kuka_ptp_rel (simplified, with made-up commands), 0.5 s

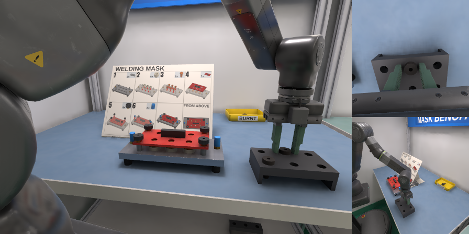R joints 34 48 81 0 52 -41, 468 -355 58, 0 0 -100, 11 -99 0, 35. Torso joints 477. Base. Camera -9 -212 265, 92 28 -28, 28 -96 -2

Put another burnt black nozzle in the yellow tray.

PTP_REL {A1 0.02, A2 0.09, A3 -0.12, A4 0.01, A5 0.08, A6 -0.03}
GRIP(0.0)
